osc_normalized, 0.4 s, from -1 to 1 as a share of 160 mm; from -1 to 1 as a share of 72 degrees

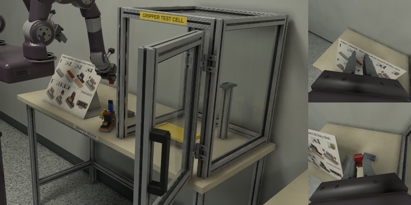R 475 -178 234, 71 34 -62, 43 -90 0, 21. L 440 173 385, 76 20 -62, 25 -97 0, 24. Base. Camera -790 -1474 711, 74 59 -32, 64 -77 4

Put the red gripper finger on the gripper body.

[-0.006, 0.000, 0.003, 0.000, 0.000, 0.000, 1.00, -0.007, -0.001, 0.003, 0.000, 0.000, 0.000, 0.50, -0.503, 0.010, 0.001]
